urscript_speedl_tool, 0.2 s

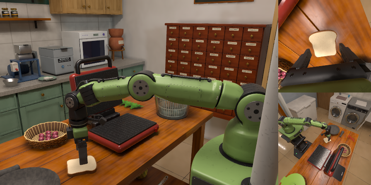R -222 497 773, 0 100 0, 36 0 -93, 94. Camera 559, 0 30 95, 100 0 0

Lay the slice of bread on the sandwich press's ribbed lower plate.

speedl(in_tool([-0.011, -0.011, 0.122, -0.01, 0.02, 0.08]), a=5)
rq_move(0)
